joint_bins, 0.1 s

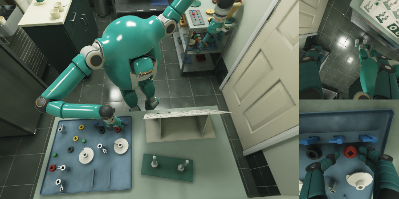R joints 25 78 -31 132 72 -87 -6, 295 -320 28, 0 0 -100, 49 87 0, 46, tips 0 -32 146, 12 31 147, -12 31 147. L joints 10 132 20 115 -44 88 -55, 300 321 360, 0 0 -100, 0 -100 0, 126, tips 0 75 145, 12 -74 147, -12 -74 147. Torso joints 482. Base. Camera 703 -310 939, -44 26 -86, 55 84 -3

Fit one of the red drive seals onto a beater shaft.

128 128 127 128 127 128 128 93 128 128 128 128 128 128 128 128 128 128 128 128 128 128 128 128 255 128 128 128 128 128 128 128 128 128 128 128 128 128
